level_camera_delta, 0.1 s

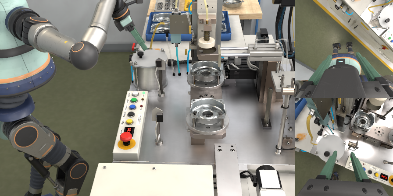R -57 708 1432, 46 88 9, 20 -1 -98, 44. L -370 545 1667, 0 100 0, 64 0 -77, 80. Camera 926, -3 55 83, 100 5 0

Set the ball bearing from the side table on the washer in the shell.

R485505555500490502500 L500500500
